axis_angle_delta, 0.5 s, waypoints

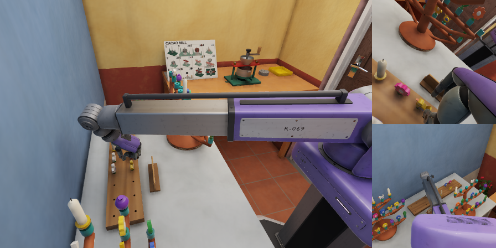R 686 -269 897, 12 1 -99, -99 -8 -12, 12, tips 15 26 122, 15 69 123, 6 36 87, -9 31 78, -18 32 70. Base. Camera 595 299 1468, -17 -78 -60, -98 19 4

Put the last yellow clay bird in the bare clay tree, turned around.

position: 0.0 0.1 -4.7; gripper: 0.3; thumb: 0.0 0.8 0.0; index: 0.0 -0.4 0.1; middle: 0.0 -0.1 0.0; ring: 0.0 0.0 0.0; little: 0.0 0.0 0.0
base: 0.0 0.0 0.0
